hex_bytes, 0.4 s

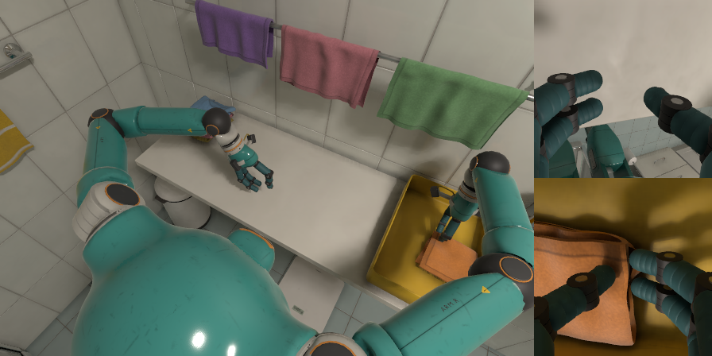R 469 766 386, -9 97 -21, 55 23 80, 10, tips 0 -14 145, 12 13 146, -12 13 146. L -30 715 525, 46 87 -19, 80 -49 -35, 30, tips 0 24 146, 12 -23 147, -12 -23 147. Base. Camera 1667, -2 79 61, 100 2 0

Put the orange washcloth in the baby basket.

8067D874D7A6815800D3B8007E680480081C802800822807800800800800800800C3A800800800800800800800800800800800800
